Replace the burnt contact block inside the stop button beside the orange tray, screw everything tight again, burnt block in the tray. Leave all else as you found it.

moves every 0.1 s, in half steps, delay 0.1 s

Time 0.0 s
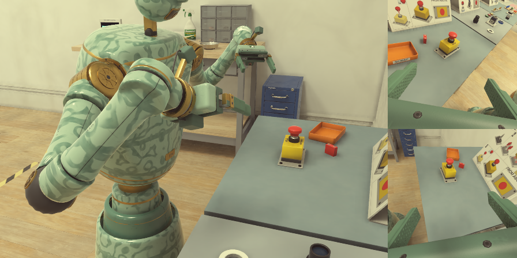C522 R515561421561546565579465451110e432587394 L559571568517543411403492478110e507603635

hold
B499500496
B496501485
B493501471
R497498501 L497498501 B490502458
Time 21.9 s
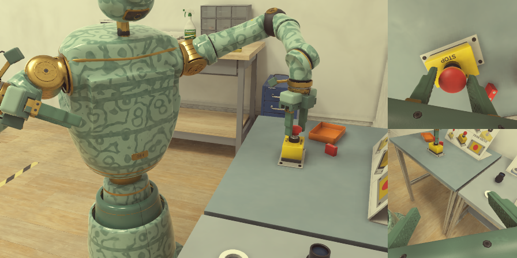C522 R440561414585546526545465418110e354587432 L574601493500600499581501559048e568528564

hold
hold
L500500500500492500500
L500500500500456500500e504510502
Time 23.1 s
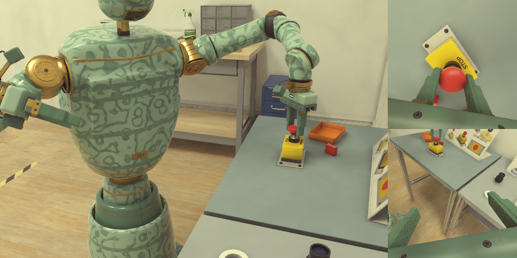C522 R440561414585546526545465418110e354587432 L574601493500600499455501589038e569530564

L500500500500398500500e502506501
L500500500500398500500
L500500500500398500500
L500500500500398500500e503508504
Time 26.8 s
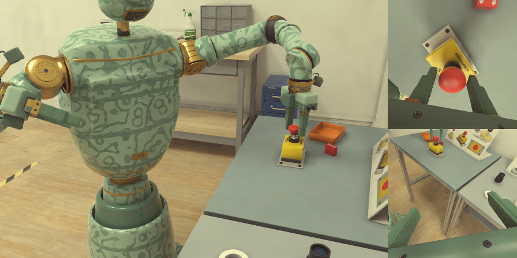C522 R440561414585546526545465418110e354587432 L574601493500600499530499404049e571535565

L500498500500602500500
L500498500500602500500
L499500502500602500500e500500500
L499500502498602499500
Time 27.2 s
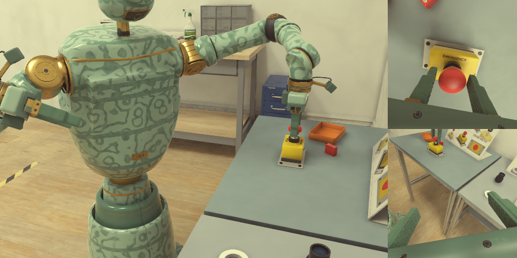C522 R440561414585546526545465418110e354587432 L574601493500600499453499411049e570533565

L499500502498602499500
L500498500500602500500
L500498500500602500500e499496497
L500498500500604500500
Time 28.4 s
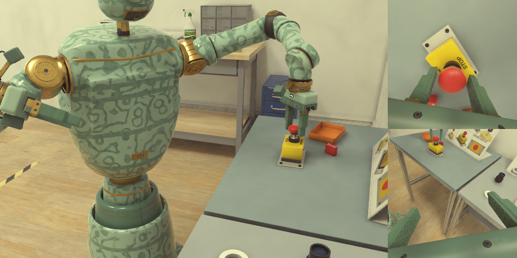C522 R440561414585546526545465418110e354587432 L574601493500600499470501595049e569530564

L499498502500602500500
L499498502500602500500e500500500
L499500502500602500500
L500500500500594500500
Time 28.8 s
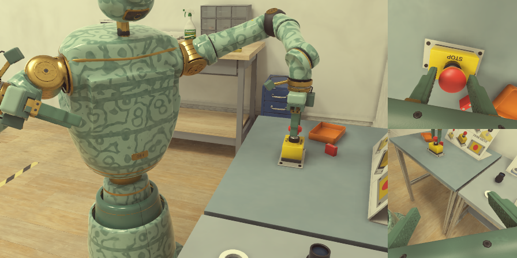C522 R440561414585546526545465418110e354587432 L574601493500600499547501588049e569529564

L500498500500558500500
L500498500500520500500
hold
L499500502500500500477
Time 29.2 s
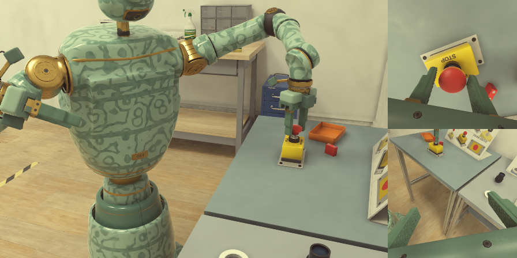C522 R440561414585546526545465418110e354587432 L574601493500600499581501559049e568528564

hold
hold
hold
L500498500500492500500
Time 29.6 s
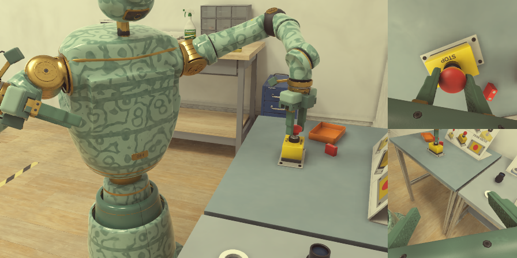C522 R440561414585546526545465418110e354587432 L574601493500600499581501559038e568528564

L500498500500454500500e503508499
L500498500500414500500
L500498500500400500500
L500498500500396500500
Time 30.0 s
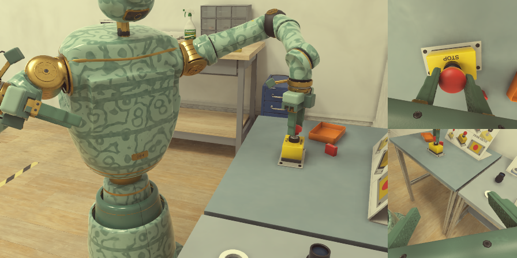C522 R440561414585546526545465418110e354587432 L574601493500600499556501583038e569529564

L500498500500394500500e502504501
L500498500500394500500
L500498500500394500500
L500498500500394500500e503508504
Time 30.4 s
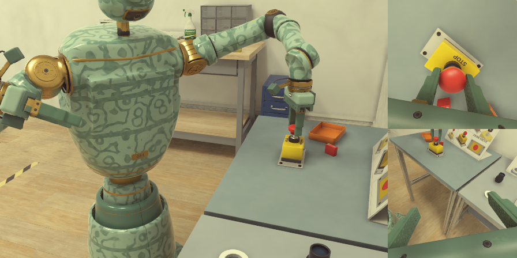C522 R440561414585546526545465418110e354587432 L574601493500600499480501598038e569529564

L500496500500396500500
L500496500500396500500
L499494502500394500500
L499494502500404500500e503508504
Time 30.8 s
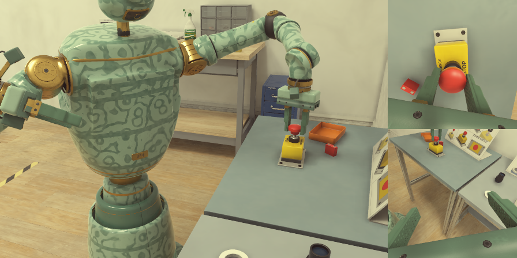C522 R440561414585546526545465418110e354587432 L574601493500600499415501553038e569530564

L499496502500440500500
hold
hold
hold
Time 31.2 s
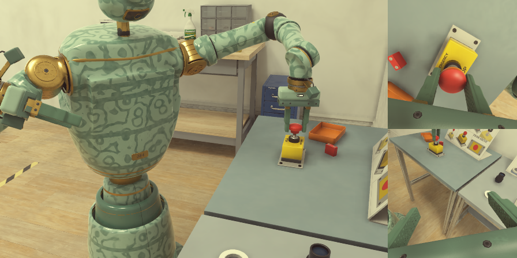C522 R440561414585546526545465418110e354587432 L574600493500600499400500509038e570531565

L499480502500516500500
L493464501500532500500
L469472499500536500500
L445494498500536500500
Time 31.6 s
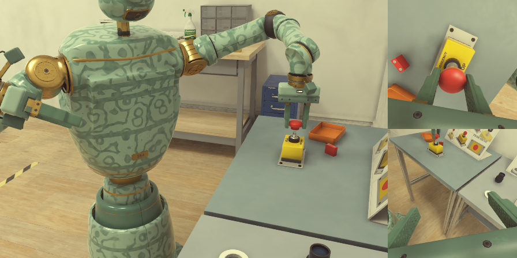C522 R440561414585546526545465418110e354587432 L574596493500600499402501521039e569529565

L428520498500538500500
L426544499500538500500
L436560500500538500500
L452566501499538502500e510526478
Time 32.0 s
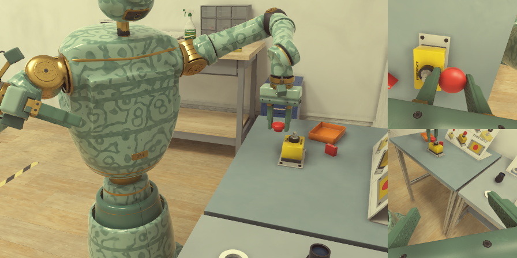C522 R440561414585546526545465418110e354587432 L560600492501600499412501547038e569528563

L470564502499536502500
L482558500499536502500
L491548500500536500500
L495540502500534500500
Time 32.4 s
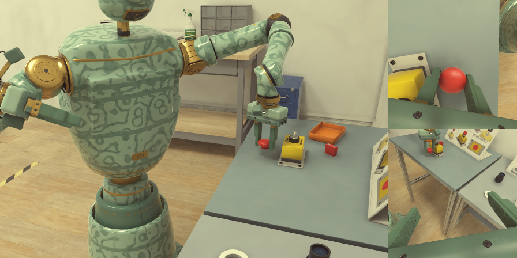C522 R440561414585546526545465418110e354587432 L552614492500600499429501570038e570533558

L499530502500522500500
L499520502500508500514
L499510502
hold
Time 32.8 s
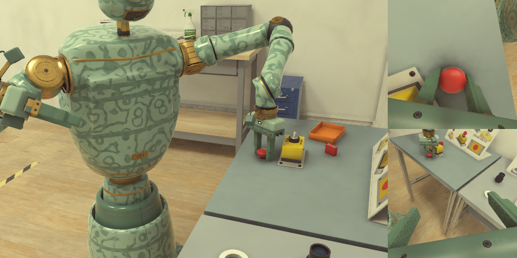C522 R440561414585546526545465418110e354587432 L552621492500600499442501581038e571535555

hold
L500498500
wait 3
L500480500500516500500
L502458501500532500500
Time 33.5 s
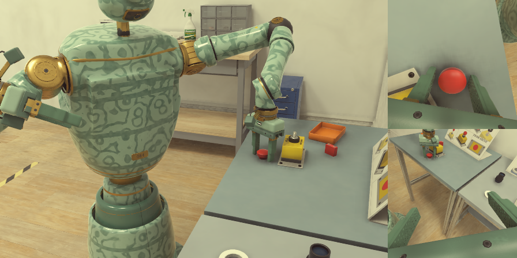C522 R440561414585546526545465418110e354587432 L552622492500600499442501581052e571535555

L505440503500536500500e493480521
L512430502500536500497
L531426501500536500500
L549428501502536501500
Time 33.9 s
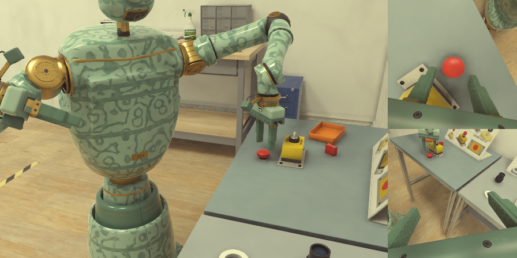C522 R440561414585546526545465418110e354587432 L553609493500600499465501594049e569530560

L563446502502536501500
L572468502500538500496
L567498502500538500500
L554520501501536498500
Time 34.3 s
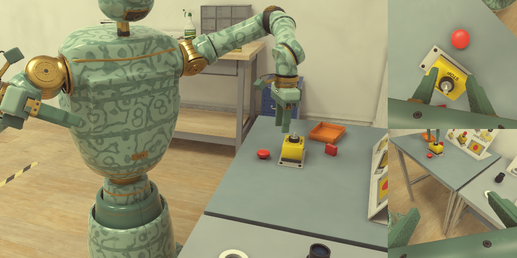C522 R440561414585546526545465418110e354587432 L566597493500600498493502600045e568526564

L533534502501536498500e508518493
L513538500501534498500e508520493
L504534502501522498500
L499526502
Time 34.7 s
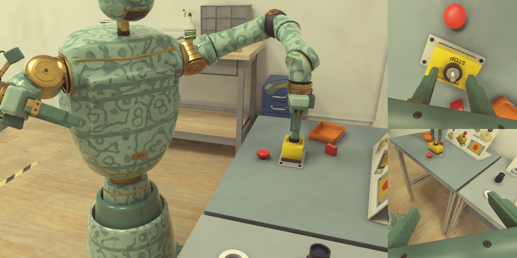C522 R440561414585546526545465418110e354587432 L574604493500600499520501598045e569530563

L500512500
hold
hold
L499498502498500499474
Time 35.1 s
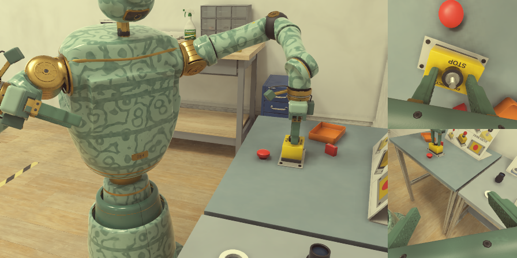C522 R440561414585546526545465418110e354587432 L574607493500600499523501597045e569531562

hold
hold
hold
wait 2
L500500500500456500500
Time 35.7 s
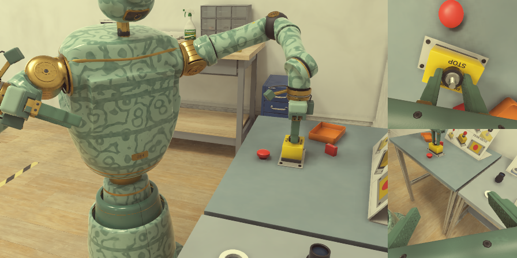C522 R440561414585546526545465418110e354587432 L574607493500600499523501597031e569531563

L500500500499412502500
L500498500499398502500e503508499
L500498500500398500500
L500498500500398500500
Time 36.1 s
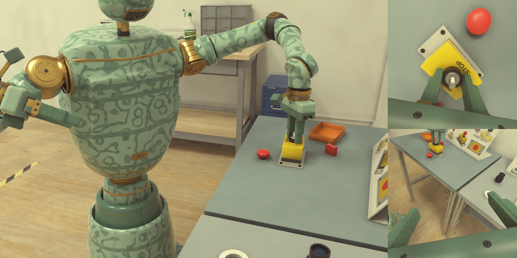C522 R440561414585546526545465418110e354587432 L574607493500600499462501593031e570531563

L500498500500398500500e502506501
L500498500500398500500
L500498500500396500500
L500498500500398500500e503508504
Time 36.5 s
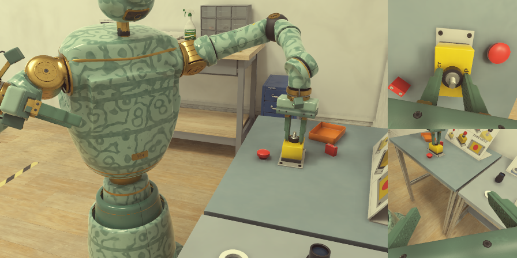C522 R440561414585546526545465418110e354587432 L574607493500600499408501538031e570532563

L500498500500398500500
L500498500500398500500
L500498500500398500500
L500498500500398500500e503510504
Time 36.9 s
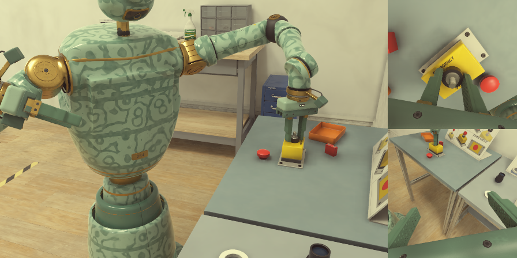C522 R440561414585546526545465418110e354587432 L574607493500600499408500462031e570534563

L500498500500398500500
L500498500500398500500
L500498500500398500500
L500498500500398500500
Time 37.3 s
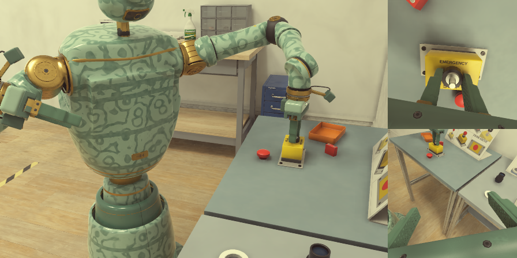C522 R440561414585546526545465418110e354587432 L574607493500600499461500408031e571535564

L500498500500398500500e503510504
L500498500500398500500
L500498500500398500500
L500498500500396500500
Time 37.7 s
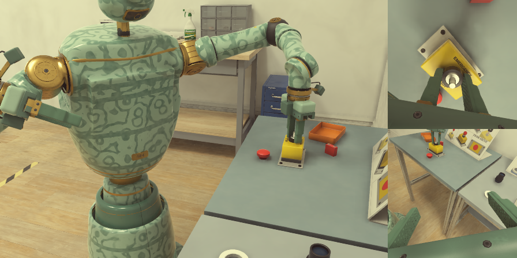C522 R440561414585546526545465418110e354587432 L574607493500600499537499407031e571536564

L500498500500396500500e503510504
L500498500500398500500
L500498500500398500500
L500498500500398500500
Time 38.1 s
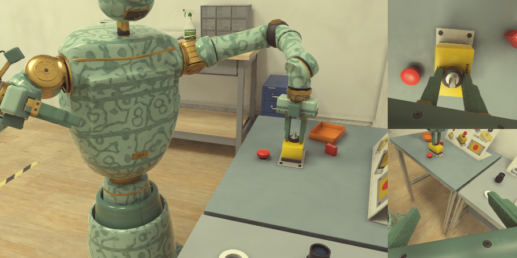C522 R440561414585546526545465418110e354587432 L574607493500600499592500461031e571538564

L500498500500404500511
L500498500500440500500e502508505
hold
L499500502500498500500
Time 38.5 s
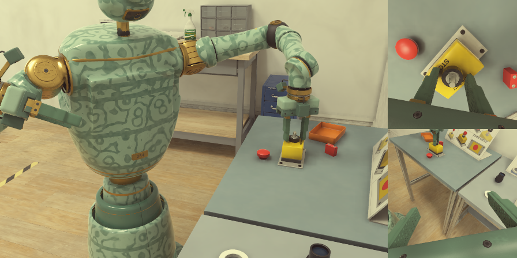C522 R440561414585546526545465418110e354587432 L574607493500600499599500516042e572539565

L499500502500508500500
L499500502500544500500
L500498500500582500500
L500498500500598500500
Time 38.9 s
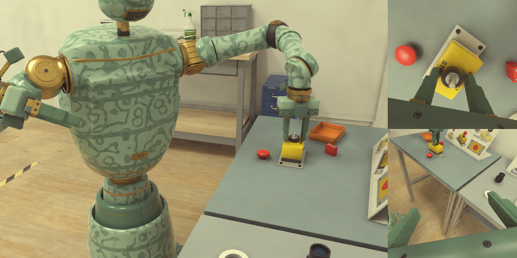C522 R440561414585546526545465418110e354587432 L574607493500600499600500493042e572539565

L499500502500602500500e499496502
L499500502500602500500
L499500502500602500500
L500498500500602500500e499496502
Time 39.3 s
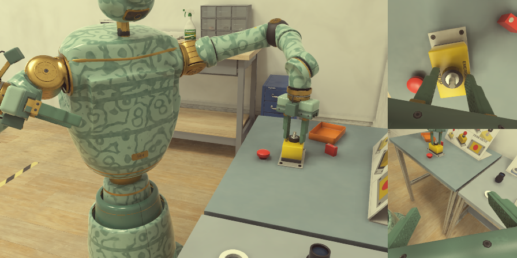C522 R440561414585546526545465418110e354587432 L574607493500600499567500426042e571537564

L500498500498602499500
L499500502500602500500
L499498502500602500500
L500498500500602500500e499496502
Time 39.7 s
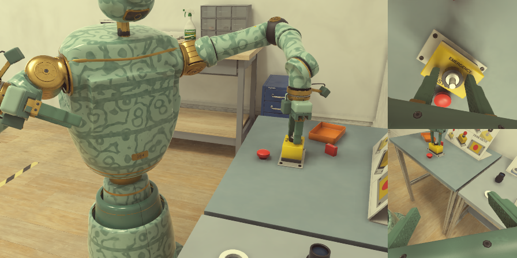C522 R440561414585546526545465418110e354587432 L574607493500600499494499400042e571536564

L500498500498600499500
L500500500498602499500
L497498501500602500500
L499500502500600500500e500500500
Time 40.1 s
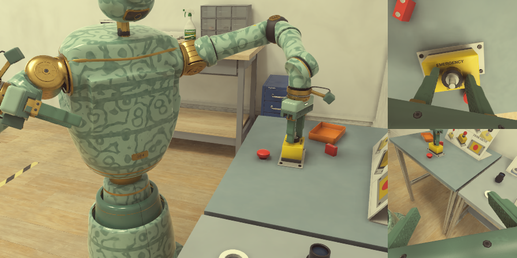C522 R440561414585546526545465418110e354587432 L574607493500600499426499433042e570534564

L500498500500602500500
L500500500500602500500
L500498500500602500500
L499498502500600500500e500500500
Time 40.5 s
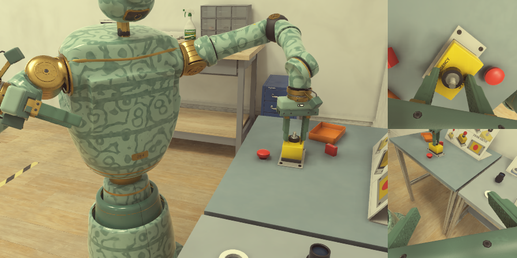C522 R440561414585546526545465418110e354587432 L574607493500600499400500504042e570533563

L499498502498600499500
L499500502500600500500
L500500500500602500500
L500500500500602500500e499496502
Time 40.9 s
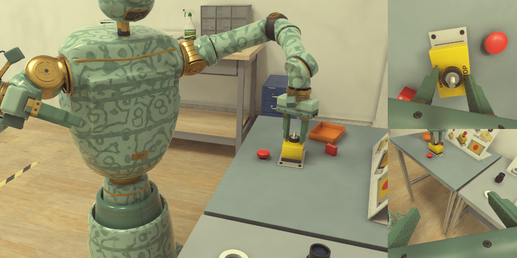C522 R440561414585546526545465418110e354587432 L574607493500600499432501573042e570532563

L499498502500602500500
L499498502500600500500
L500500500500602500500e500500500
L500500500500602500500
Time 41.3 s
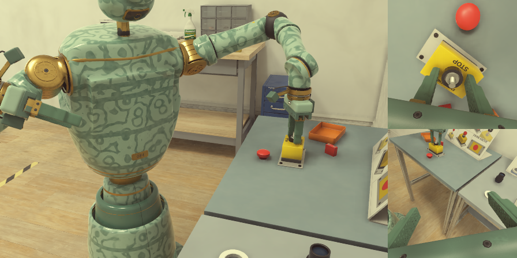C522 R440561414585546526545465418110e354587432 L574607493500600499503501600042e569531563

L499500502500602500500
L499498502500602500500
L500498500500594500500e500500500
L500498500500558500500
